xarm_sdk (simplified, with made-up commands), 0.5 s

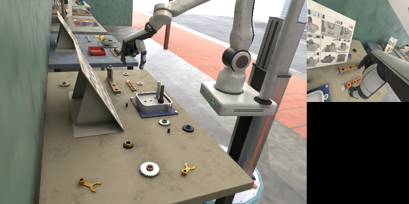R 613 -33 166, -1 1 -100, 82 -58 -1, 52, tips 21 15 177, 21 115 178, 9 62 105, -14 57 94, -31 55 85. Base. Camera 725 1117 534, -19 -87 -45, -98 16 9
arm.set_servo_cartesian([612.9, -32.9, 166.4, -179.3, -0.4, 54.8])
arm.set_gripper_position(326)
arm.move_thumb(21.4, 14.9, 176.7)
arm.move_index(21.1, 115.1, 178.1)
arm.move_middle(8.8, 61.6, 105.5)
arm.move_ring(-13.7, 57.2, 93.8)
arm.move_little(-30.5, 55.3, 84.6)
base.move(0.0, 0.0, 0.0)

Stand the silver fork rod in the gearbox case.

arm.set_servo_cartesian([690.4, -119.9, 152.5, -180.3, -0.2, 51.6])
arm.set_gripper_position(146)
arm.move_thumb(21.4, 34.1, 176.7)
arm.move_index(21.1, 94.2, 178.2)
arm.move_middle(8.4, 61.4, 105.3)
arm.move_ring(-13.7, 57.3, 93.8)
arm.move_little(-30.4, 55.2, 84.2)
